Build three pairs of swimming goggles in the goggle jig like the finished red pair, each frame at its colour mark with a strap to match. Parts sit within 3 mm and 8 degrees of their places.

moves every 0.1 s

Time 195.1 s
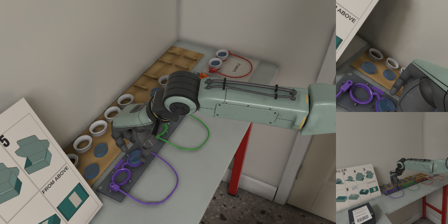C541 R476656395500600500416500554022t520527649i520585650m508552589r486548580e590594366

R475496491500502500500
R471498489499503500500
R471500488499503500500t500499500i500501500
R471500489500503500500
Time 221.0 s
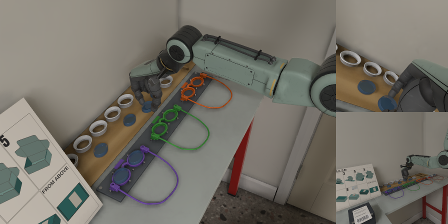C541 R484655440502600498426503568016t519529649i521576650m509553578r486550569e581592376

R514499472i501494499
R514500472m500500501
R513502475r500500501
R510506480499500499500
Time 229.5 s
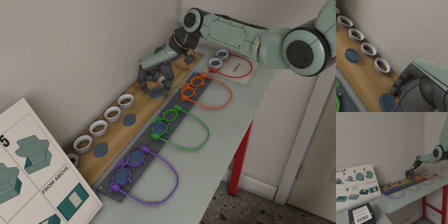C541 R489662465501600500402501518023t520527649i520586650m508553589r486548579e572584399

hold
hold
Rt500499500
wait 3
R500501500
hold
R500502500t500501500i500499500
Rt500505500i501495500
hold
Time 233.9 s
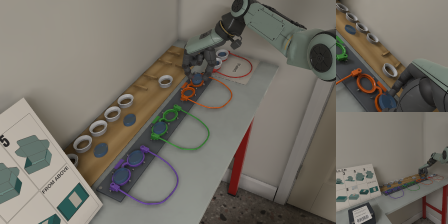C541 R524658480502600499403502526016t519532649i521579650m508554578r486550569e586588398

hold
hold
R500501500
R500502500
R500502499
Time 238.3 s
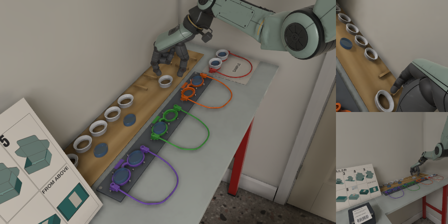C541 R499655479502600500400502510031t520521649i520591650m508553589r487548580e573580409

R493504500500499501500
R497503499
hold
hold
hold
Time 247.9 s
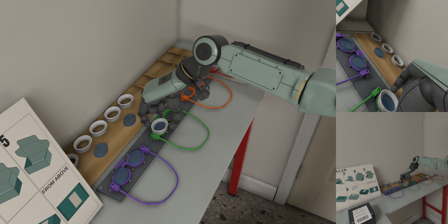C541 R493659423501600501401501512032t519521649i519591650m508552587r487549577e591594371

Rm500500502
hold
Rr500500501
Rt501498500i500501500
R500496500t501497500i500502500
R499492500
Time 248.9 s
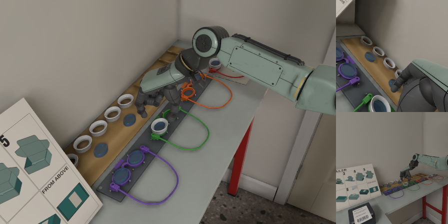C541 R491652426498600498403499523036t520518649i519594650m508552589r487549580e591594371

R490498513496514504500
R491500513496514504500
R491501512496515504500
R492502512497515503500
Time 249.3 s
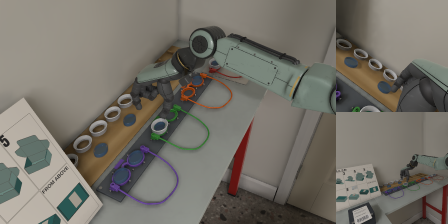C541 R486652431491599492410496544036t520518649i519594650m508552589r487549580e589593373

R492500512497514504500
R492500511497514504500
R491501512497514503500
R489501512496514504500
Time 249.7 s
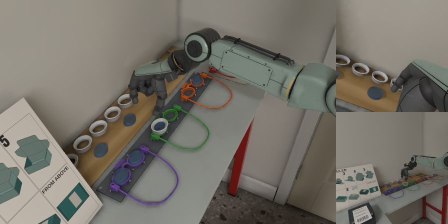C541 R482652437484598489422494563036t520518649i519594650m508552589r487549580e587593374

R490502512496515504500
R491501512497515503500
R491500512497514504500
R491500511497514504500
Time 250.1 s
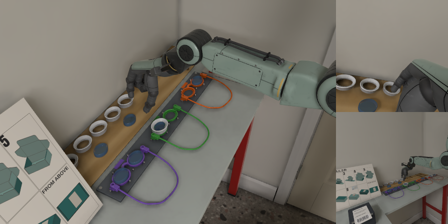C541 R478653442476596488439495579036t520518649i519594650m508552589r487549580e583592376

R491501511497515503500
R491501512497515503500
R491501512496514504500
R492501512496514504500i500501500
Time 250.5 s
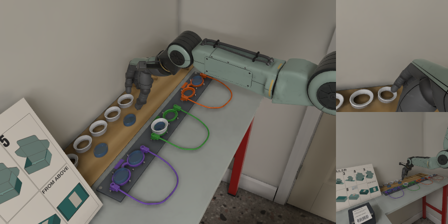C541 R473653447468594488458497591036t520518649i519594650m508552589r487549580e579591378

R491501512497514504500
R491503511497514503500
R492505509497513503500
R494506507498510502500
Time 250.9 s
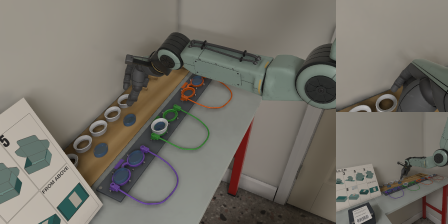C541 R469655453460591491479501598036t520518649i519594650m508552589r487549580e574590381

R496504505499507501500
R498502504499504501500
R499502502499502501500
hold
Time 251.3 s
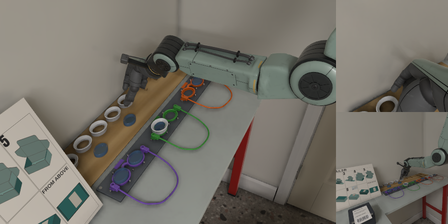C541 R468656454458590492486502599036t520518649i519594650m508552589r487549580e571589382

hold
hold
hold
R500501500501500499500
R500503500
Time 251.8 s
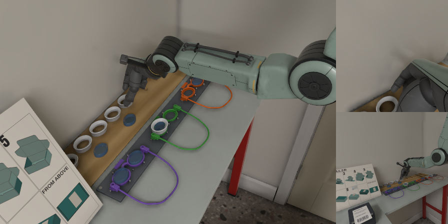C541 R468656454459591493486502599036t520518649i519594650m508552589r487549580e571589382

R499504500
R499505500
R499505500
R499505500
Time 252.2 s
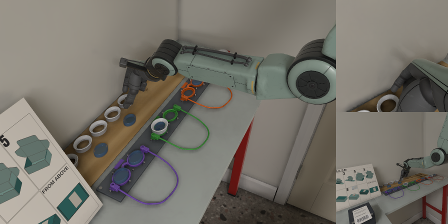C541 R468658454459591493486502599036t520518649i519594650m508552589r487549580e570588383

R500505500
R500505500
R500504500
R500503500
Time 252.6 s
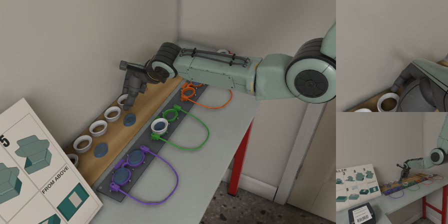C541 R467661455459591493486502599036t520518649i519594650m508552589r487549580e570588383

R500502500
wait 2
Rt500502500i500498500
Rt500505500i500495500
hold
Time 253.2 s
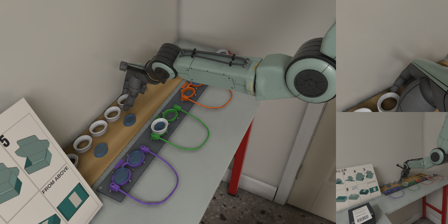C541 R467661455459591493486502599032t520521649i520592650m508552589r487549580e569588383

Rt500505500i500495500
Rt500504500i500495500
Rt500504500i500495500
Rt499500500i500499500
Rt500504499i500495499m500500499r500500499
Rt500508498i501492498m500500496r500500496
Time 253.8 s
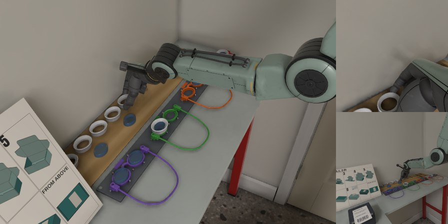C541 R467661455459591493486502599028t520523649i520589650m508552589r487549580e569588383

Ri501491498
Rt500509499i501491499m500500496r500500496
R500499500m500500496r500500497
R501492500m500500496r500500497
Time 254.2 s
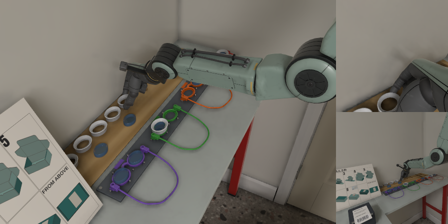C541 R467661455459591493486502599026t520525649i520587650m508552584r487549575e569588383

R504484501m500500496r500500497
R513482505m500500496r500501497
R522484509
R528490513500499500500m500500497r500501497
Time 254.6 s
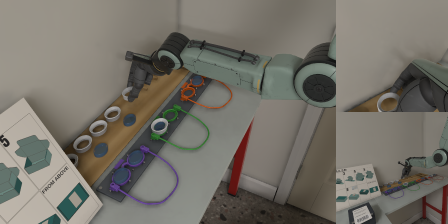C541 R471655456459591493486501599026t520525649i520587650m508552579r487549572e575590381

R531496515
R533500516m500501498r500501497
R533500515501499500500
R534500514
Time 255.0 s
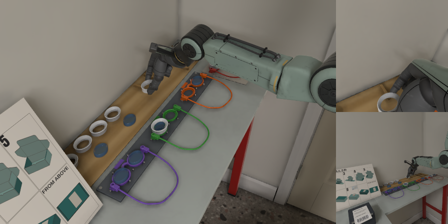C541 R487653463459591493484501599026t520525649i520587650m508553577r486551568e583592379

R534500514
R534500515
R534501515500499500500
R533500514
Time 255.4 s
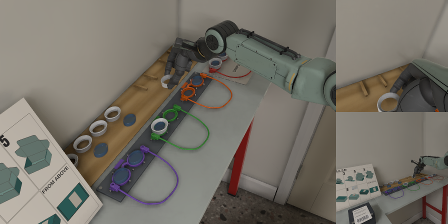C541 R503653470459591492483501599026t520525649i520587650m508553577r486551568e589593377

R533501513
R533501514
R532500515500499499500
R528502513
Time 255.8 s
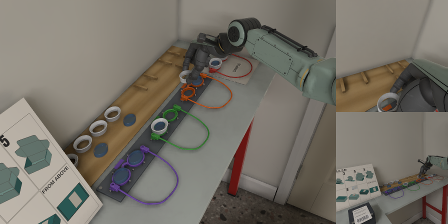C541 R517653476459591492482501598026t520525649i520587650m508553577r486551568e592593376

R522504510
R514506506500500500500
R508506503
hold
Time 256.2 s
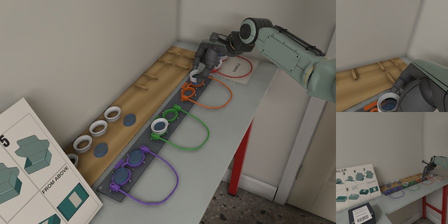C541 R524655479459591491482501598026t520525649i520587650m508553577r486551568e593593376

R501501501
hold
hold
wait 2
R500502500
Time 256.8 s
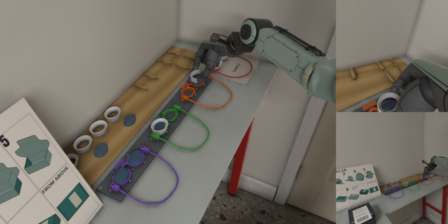C541 R525655480459591492482501598026t520525649i520587650m508553577r486551568e593593377

R500503500
R500504500500499500500
R500504500
R500504500
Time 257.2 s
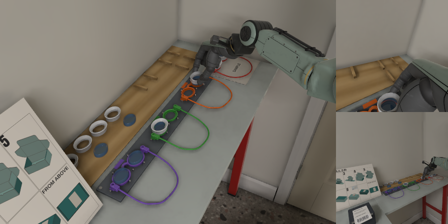C541 R525657479459591491481501598026t520525649i520587650m508553577r486551568e593593377

R500503500
R501503500
R500503500
hold
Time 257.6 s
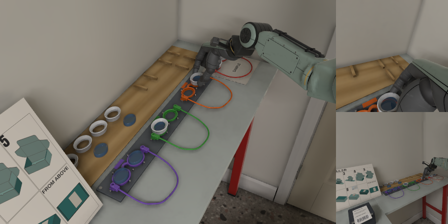C541 R525658480459591491481501598026t520525649i520587650m508553577r486551568e593593377

hold
Rt501510498i501490498m500501499r500501500
R500502500t501512498i501488498
R500503500500499500500t501513498
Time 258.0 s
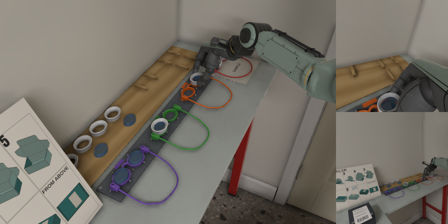C541 R525659480459591491481501598026t520525649i519586650m508554576r486551568e593593377

R500503500t500514498i502487498
R500503500500499500500
R500503500
R500504500
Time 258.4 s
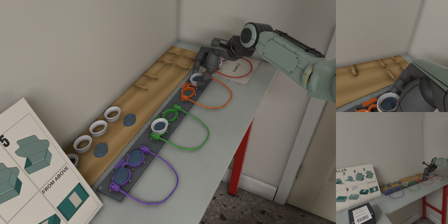C541 R525659480459591491480501598026t521525649i520586650m508554576r486552568e593593378

hold
hold
R500502500
R500500500t499510498i501491498
R500500500t499503500i500497500
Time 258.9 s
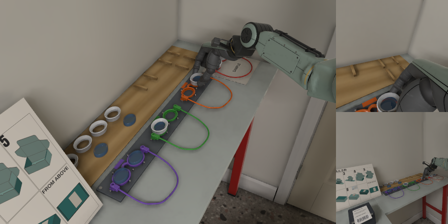C541 R525659480459591491480501598026t521525649i520586650m508554576r486552568e593593378

Rt500499500i500501500
hold
Rt500499500
Ri500501500
Rt500497500i500503500
Rt500493500i500507500m500499504r500499503
Rt499494500m500498508r500497507
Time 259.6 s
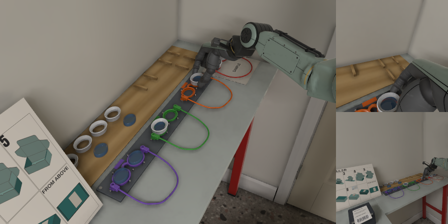C541 R525659480459591491479501598033t521520649i520591650m508554576r486551568e593593378

Rt499497500m500498509r500497508
Rm500499509r500498508
Rm500500506
Rr500500503
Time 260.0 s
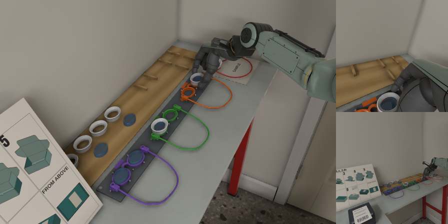C541 R525659480459591491479501598037t520517649i520594650m508552587r487548577e593593378

hold
Rm500500501r500500501
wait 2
R499491499
R496483496
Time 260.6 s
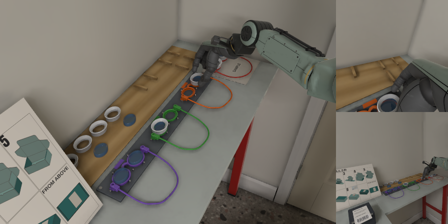C541 R524656479459591491480501598037t520517649i520594650m508552589r487548579e593593377

R486484487
R475490477
R468496471500499500500
R466500470
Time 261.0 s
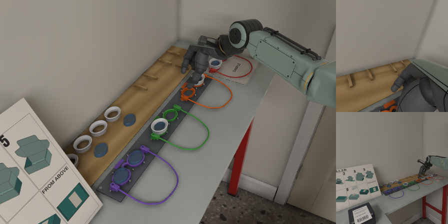C541 R513652469459591491479500598037t520517649i520594650m508552589r487548579e594594373

R466502470
R466502470
R467502471499500501500
R467501471
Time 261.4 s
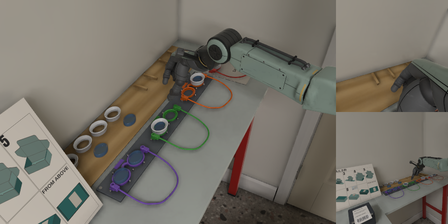C541 R498653456459591491479501598037t520517649i520594650m508552589r487548579e593594371

R467499471499499501500
R468498471
R467499472
R467500472
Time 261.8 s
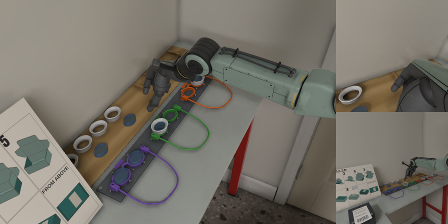C541 R485653445459591490479501598037t520517649i520594650m508552589r487548579e590594371

R466501471
R466500470t500501500i500499500
R466500470
R466501470500499501500
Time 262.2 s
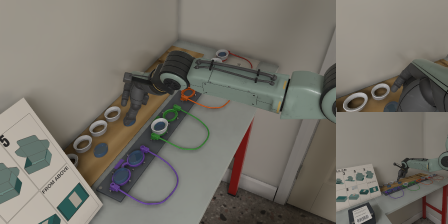C541 R468653430458590490479501598036t520518649i520594650m508552589r487548579e582593372

R466501471
R466501472
R465500471499499500500
R467500471
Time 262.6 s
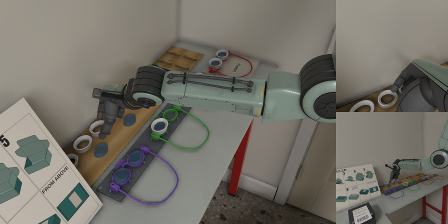C541 R453654417458590490478501598036t520518649i520594650m508552589r487548579e571590372

R472501475
R478503481
R485504487
R491505492
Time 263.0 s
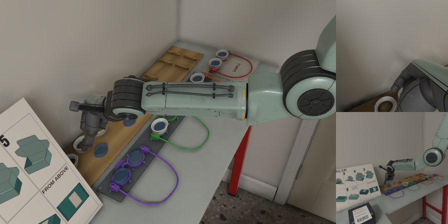C541 R444655409458590489478501597036t520518649i520594650m508552589r487548579e562587371

R496503497
hold
hold
hold
R500501501500500501500
